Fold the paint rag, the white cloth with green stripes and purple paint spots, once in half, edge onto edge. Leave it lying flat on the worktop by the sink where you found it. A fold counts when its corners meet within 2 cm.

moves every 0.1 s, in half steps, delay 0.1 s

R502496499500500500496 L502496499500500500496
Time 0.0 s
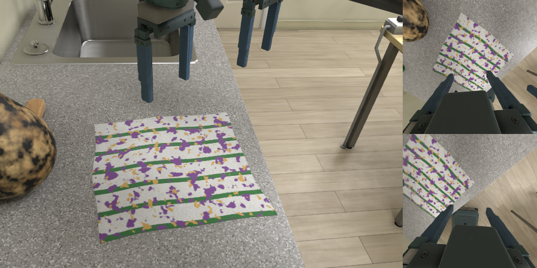C541 R533583407500600500561500579080e556520395 L494584375500600500561500579080e513520359

R493496498500504500500 L504496492500504500500
R480496498500510500486 L507496483500510500486
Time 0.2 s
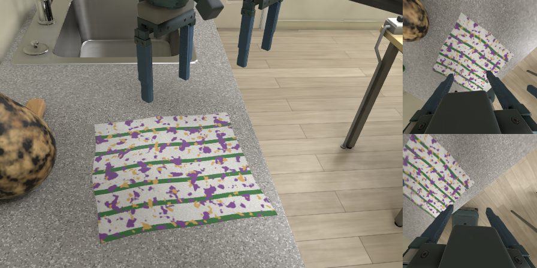C541 R533583407500600500562500578080e556520395 L494584374500600500562500578080e513520358

R461496497500518500500 L512496471500518500500
R447496498500524500487 L517496461500524500479
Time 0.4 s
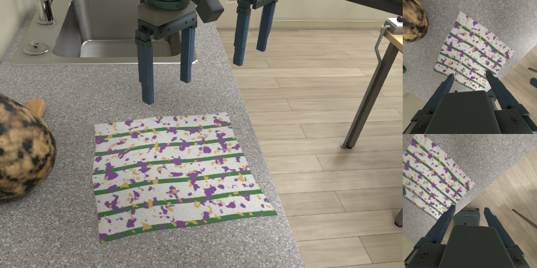C541 R528583407500600500567500574066e551520395 L495583371501600500567500574066e514520355

R436496497500528500500 L519496452500528500500
R432496496500530500490 L520496450501530502490
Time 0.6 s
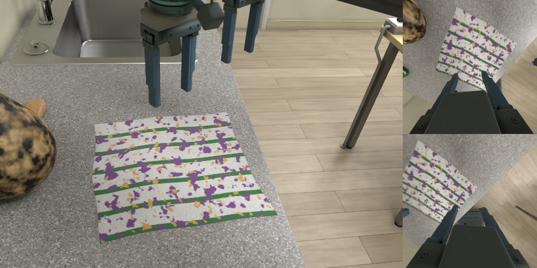C541 R521584407500600500575500566057e544520395 L497584366501600500575500566057e517520351

R432496496500532500500 L521496447501532502500
R432496496501532502497 L521496447500532500500
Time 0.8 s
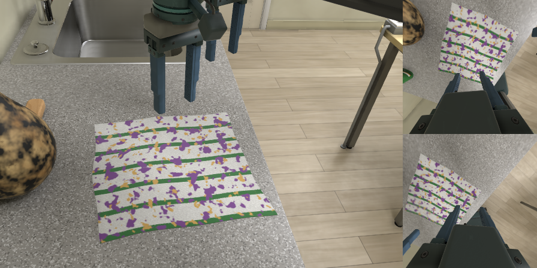C541 R513584406500600500583500556047e536520395 L499584360500600500582500557047e520520345

R432496496501532502500 L522496449500532500500
R432496498500532500500 L520496450500532500500
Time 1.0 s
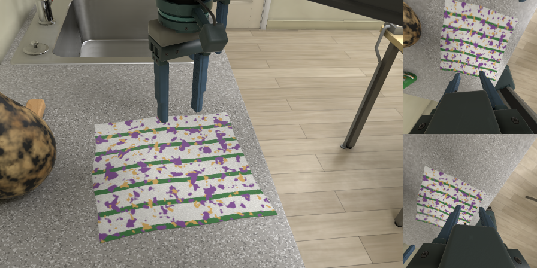C541 R505584406500600500589500546044e529520395 L501584355500600500589500546047e522520340

R437496499500530500500 L519496452500530500500
R444496496500524500500 L517496459500524500497
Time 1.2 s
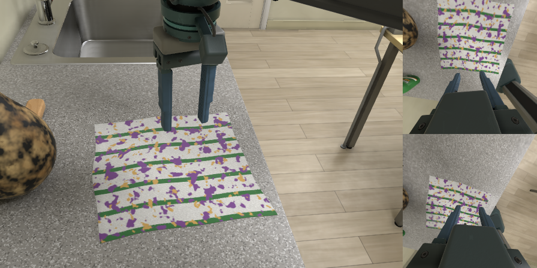C541 R498584406500600500594500535044e521520396 L503584349500600500594500535047e524520335

R457496497500520500500 L515496466500520500500
R468496499501516502500 L511496476498516501500
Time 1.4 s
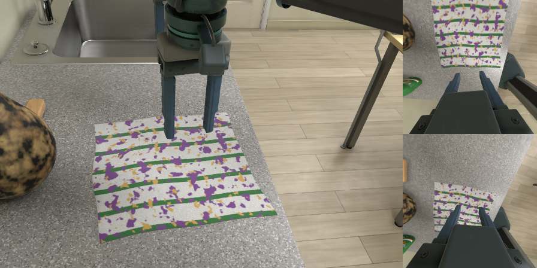C541 R492584406501600500596499527044e516520395 L504584345500600501596500527047e526520331

R483496499501508502500 L508496487498508501500
R496496499 L505496494
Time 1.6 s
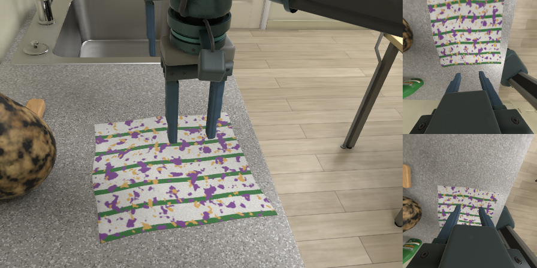C541 R490584406500600500597500524044e514520395 L505584344500600500597500524044e526520330

hold
L502496499500500500500
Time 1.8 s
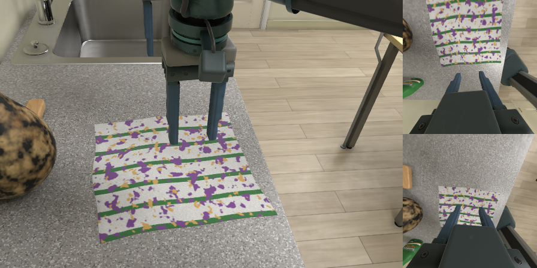C541 R490584406500600500597500524044e514520395 L505583344500600500597500524044e526520330

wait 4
R502500499 L502500499
R502508499e499514503 L502508499e500514500
